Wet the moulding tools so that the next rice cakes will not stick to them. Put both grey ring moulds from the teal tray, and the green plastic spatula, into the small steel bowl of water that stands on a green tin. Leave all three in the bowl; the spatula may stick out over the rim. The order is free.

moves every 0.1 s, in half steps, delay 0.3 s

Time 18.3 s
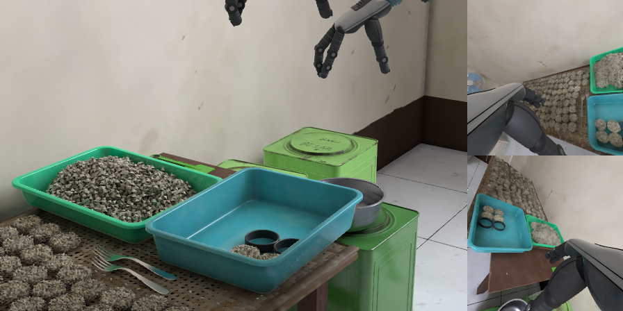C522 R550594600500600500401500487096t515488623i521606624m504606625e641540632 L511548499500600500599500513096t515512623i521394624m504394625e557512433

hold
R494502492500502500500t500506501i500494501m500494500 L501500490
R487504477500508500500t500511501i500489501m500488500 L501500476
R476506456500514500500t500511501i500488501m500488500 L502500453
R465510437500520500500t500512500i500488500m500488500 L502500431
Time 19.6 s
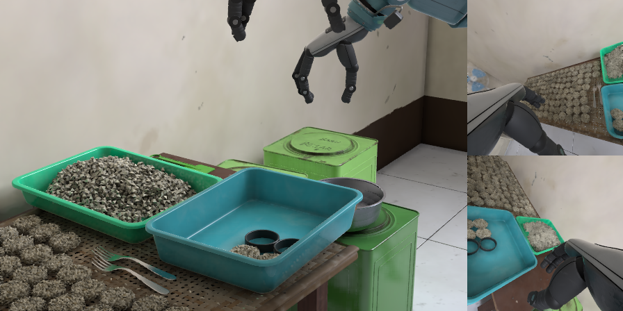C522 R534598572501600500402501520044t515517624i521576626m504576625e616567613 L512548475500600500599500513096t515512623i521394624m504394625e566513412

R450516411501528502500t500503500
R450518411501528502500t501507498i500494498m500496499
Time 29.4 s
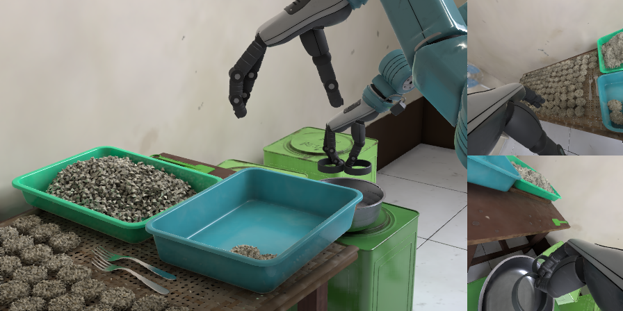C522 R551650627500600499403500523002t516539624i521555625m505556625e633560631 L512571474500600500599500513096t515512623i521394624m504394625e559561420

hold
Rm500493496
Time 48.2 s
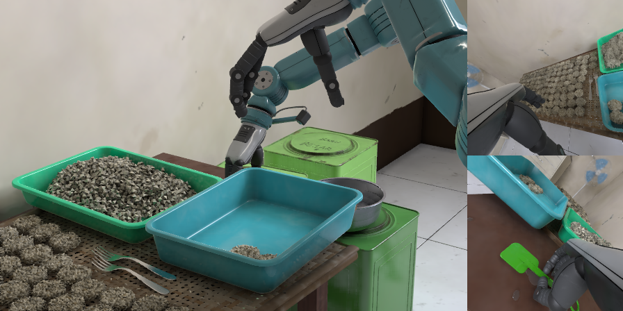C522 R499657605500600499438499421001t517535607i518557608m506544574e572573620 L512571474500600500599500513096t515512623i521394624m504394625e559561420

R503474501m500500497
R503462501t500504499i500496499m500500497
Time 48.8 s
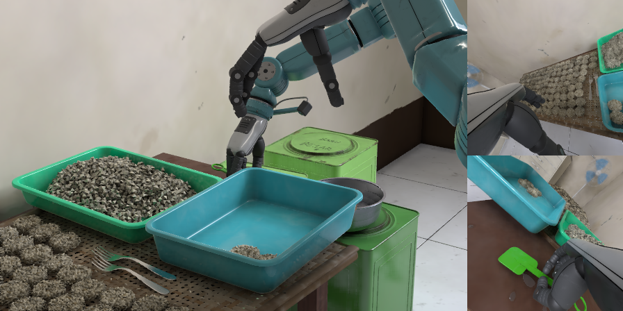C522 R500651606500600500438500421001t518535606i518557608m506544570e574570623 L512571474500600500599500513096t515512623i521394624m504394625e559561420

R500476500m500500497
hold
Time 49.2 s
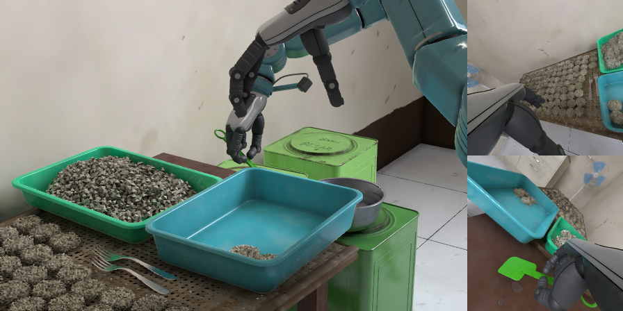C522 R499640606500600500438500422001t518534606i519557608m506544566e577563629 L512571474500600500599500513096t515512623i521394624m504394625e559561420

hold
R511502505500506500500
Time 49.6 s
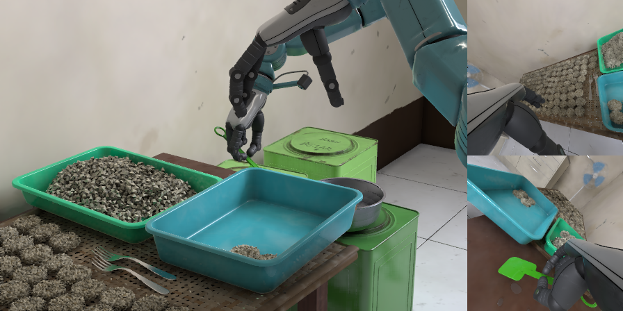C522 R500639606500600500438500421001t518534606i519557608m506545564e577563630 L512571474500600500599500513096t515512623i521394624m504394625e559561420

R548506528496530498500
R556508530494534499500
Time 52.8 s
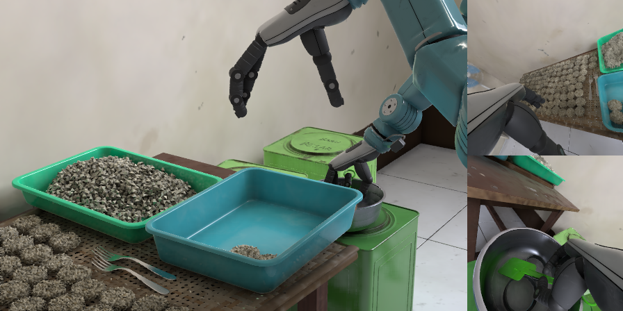C522 R553675633496599486403500524001t518535606i518557608m506545563e621570629 L512571474500600500599500513096t515512623i521394624m504394625e559561420

Rt500502499i500498499
Rt500499500i500501500m500500501
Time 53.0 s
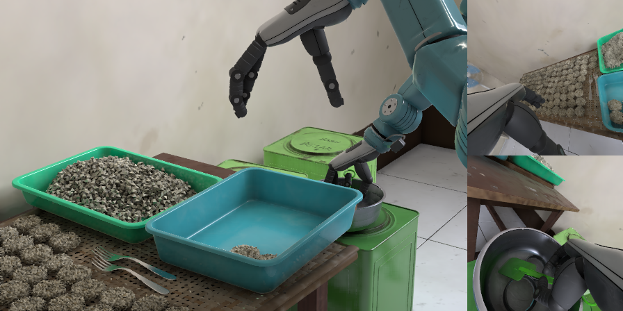C522 R553675633496599486403500524001t518535606i518557608m506545563e621570630 L512571474500600500599500513096t515512623i521394624m504394625e559561420

Rm500500501
Rt500497500i500503500
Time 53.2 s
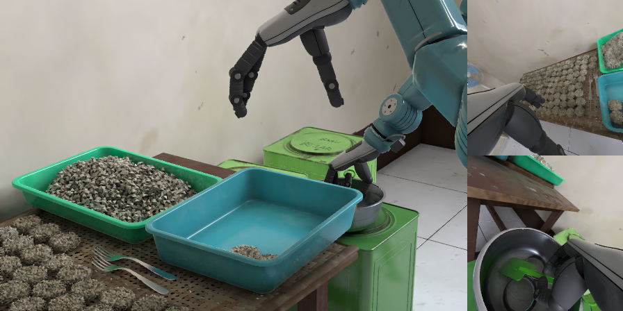C522 R553675633496599486403500524001t518534606i519557608m506545563e621570630 L512571474500600500599500513096t515512623i521394624m504394625e559561420

Rt500494502i499507500m500499503
Rt500496501m500499506
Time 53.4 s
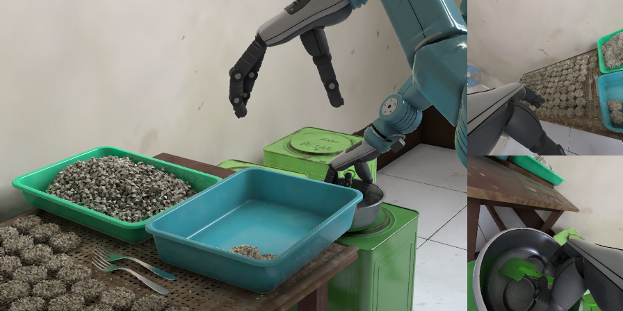C522 R553675633496599486403500524002t518534606i518557608m506545563e621570630 L512571474500600500599500513096t515512623i521394624m504394625e559561420

Rt500498500m500499507
Ri500502500m500500506
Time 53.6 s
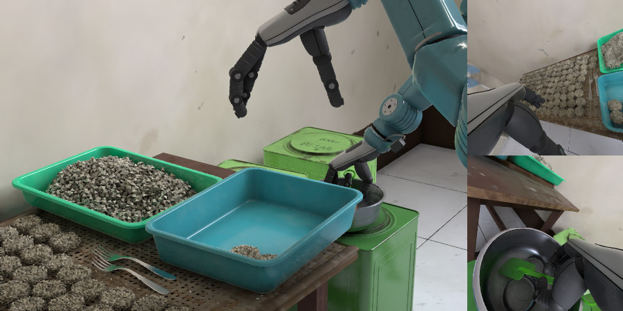C522 R553675633496599486403500524004t518533606i518559608m506545564e621570630 L512571474500600500599500513096t515512623i521394624m504394625e559561420

Rm500500505
R500498500t500498500i500502500
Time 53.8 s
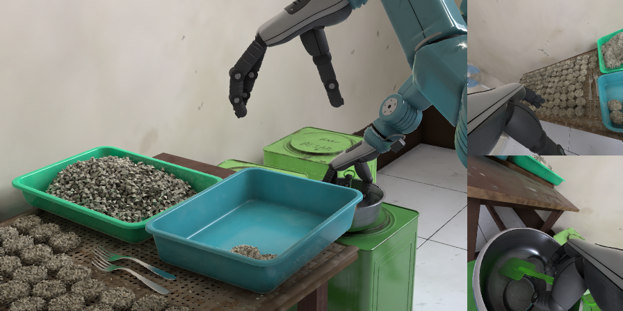C522 R553675633496599486403500524009t517530607i518563608m506544568e621570630 L512571474500600500599500513096t515512623i521394624m504394625e559561420

R501486504t500497500i500503500
R502468506t500498500i500501500
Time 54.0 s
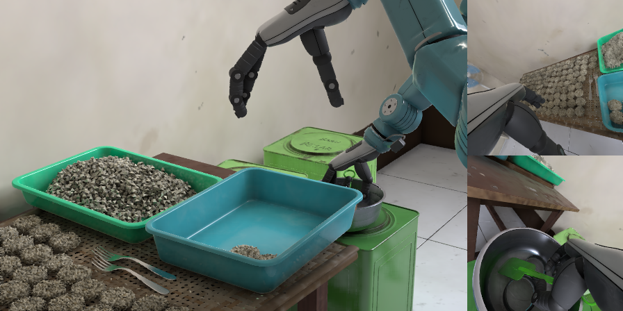C522 R553675633496599486403500524009t517530607i518564608m506543572e621570630 L512571474500600500599500513096t515512623i521394624m504394625e559561420

R502452506t499493501i499506500
R500440507t498490501i498510499
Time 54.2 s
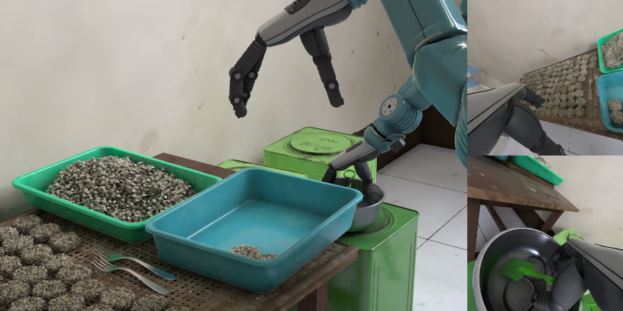C522 R553675633496599486403500524011t517529607i518565608m506543574e621570630 L512571474500600500599500513096t515512623i521394624m504394625e559561420

R501424504t499490501e494418538
R501410502t499494499i499506500e491402537
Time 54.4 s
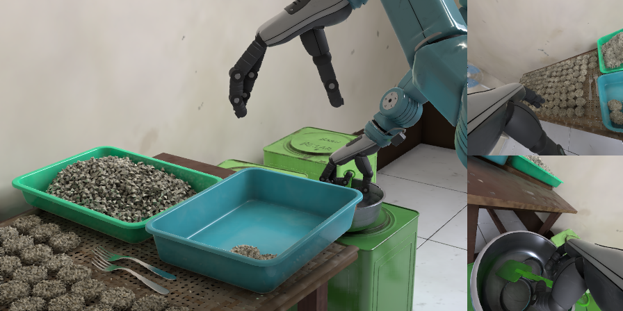C522 R553671634496599486403500524013t518527607i518567608m506543574e621567632 L512571474500600500599500513096t515512623i521394624m504394625e559561420

R500408500e489400531
R499412498e494410521 Le500500500
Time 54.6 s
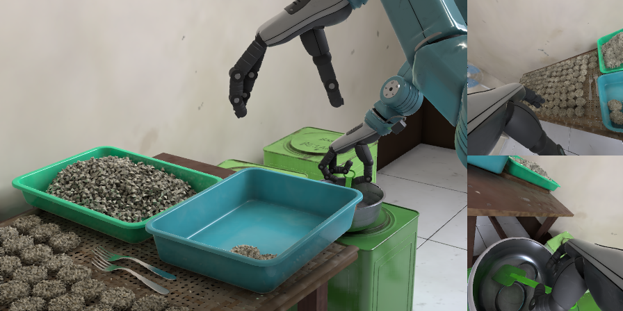C522 R553664635496599486403500524023t516520608i516573608m506543574e620560636 L512571474500600500599500513096t515512623i521394624m504394625e559561420

R499430498e501430509
R500450500e511460502
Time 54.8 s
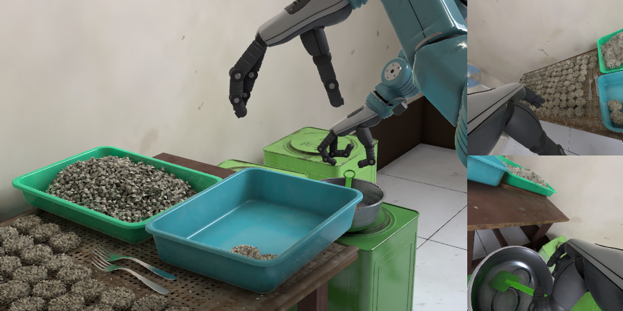C522 R554654635496599486403500524028t516517607i516577607m506543574e619550640 L512571474500600500599500513096t515512623i521394624m504394625e559561420

R499472503e518486498
Re511498498
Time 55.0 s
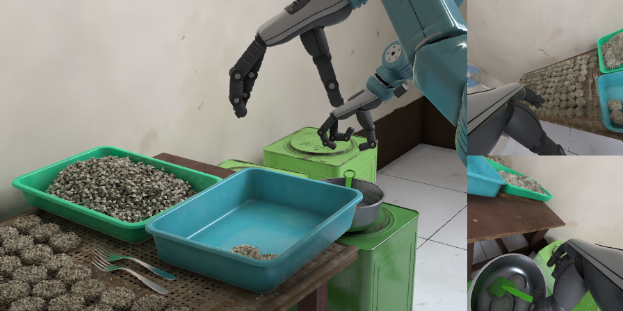C522 R554645635497599486403500524029t516517607i516577608m506543574e618540642 L512571474500600500599500513096t515512623i521394624m504394625e559561420

R498498501
hold
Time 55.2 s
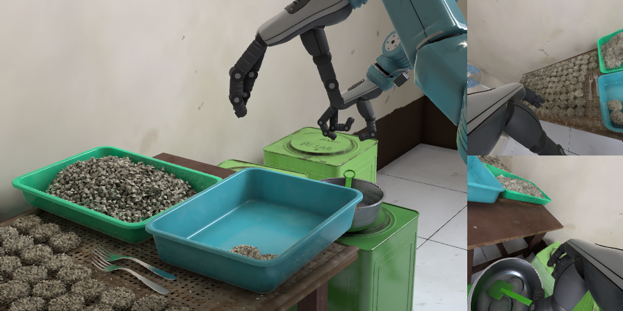C522 R554641635497599486403500524029t516517607i516577608m506543574e619535643 L512571474500600500599500513096t515512623i521394624m504394625e560561420

hold
hold
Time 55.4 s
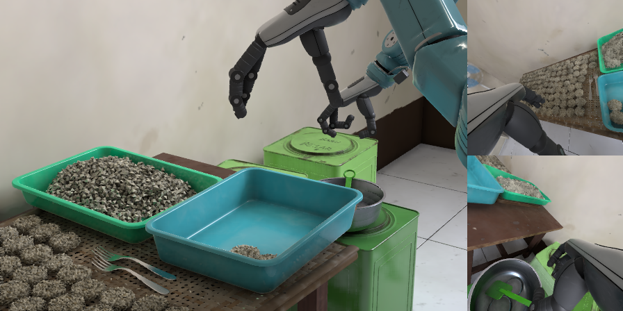C522 R553640635497599486403500524029t516517607i516577608m506543574e620535642 L512571474500600500599500513096t515512623i521394624m504394625e559561420

hold
hold
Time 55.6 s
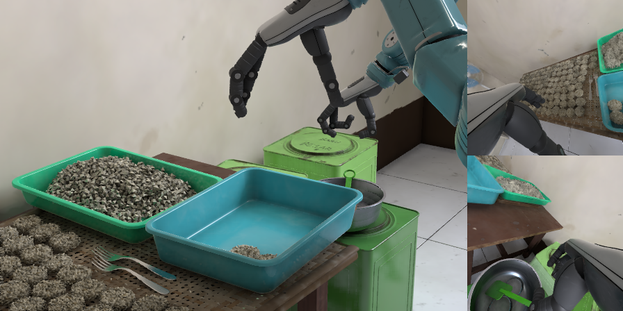C522 R553640635496599486403500524029t516517607i516577608m506543574e620535642 L512571474500600500599500513096t515512623i521394624m504394625e559561420

hold
hold
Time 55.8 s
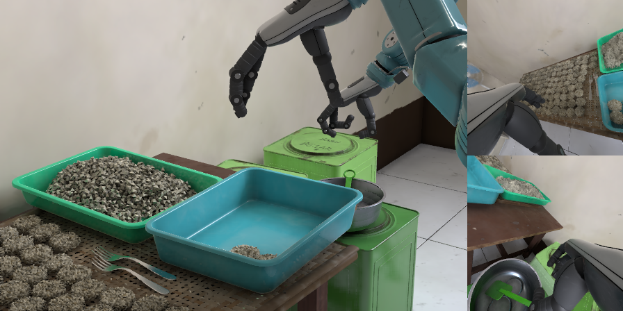C522 R553640635496599486403500524029t516517607i516577608m506543574e620535642 L512571474500600500599500513096t515512623i521394624m504394625e559561420

hold
hold
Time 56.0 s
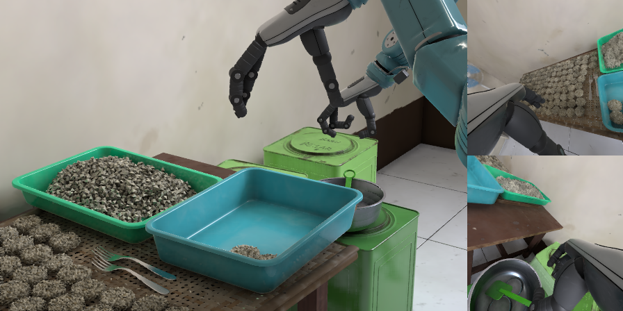C522 R553640635496599486403500524029t516517607i516577608m506543574e620535642 L512571474500600500599500513096t515512623i521394624m504394625e559561420

hold
hold
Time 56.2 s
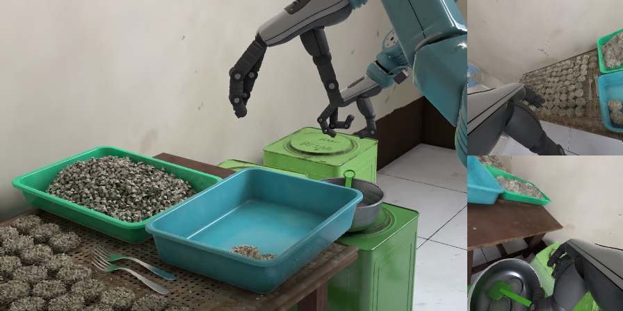C522 R553640635496599486403500524029t516517607i516577608m506543574e620535642 L512571474500600500599500513096t515512623i521394624m504394625e559561420

hold
hold
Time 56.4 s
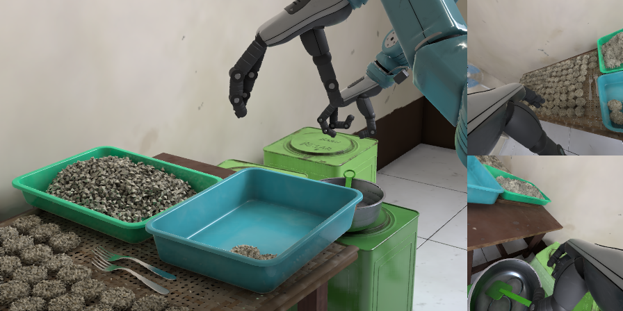C522 R553640635496599486403500524029t516517607i516577608m506543574e620535642 L512571474500600500599500513096t515512623i521394624m504394625e559561420

hold
hold
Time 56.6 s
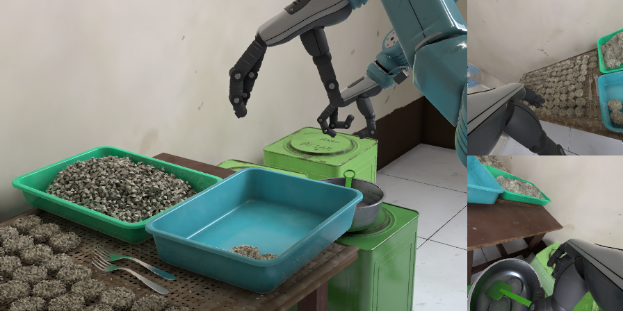C522 R553640635496599486403500524029t516517607i516577608m506543574e620535642 L512571474500600500599500513096t515512623i521394624m504394625e559561420

hold
hold
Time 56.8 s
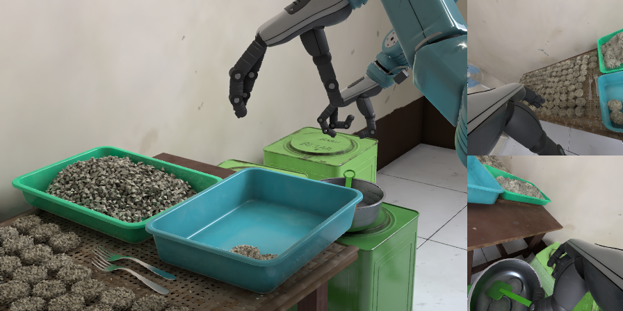C522 R553640635496599486403500524029t516517607i516577608m506543574e620535642 L512571474500600500599500513096t515512623i521394624m504394625e559561420

done
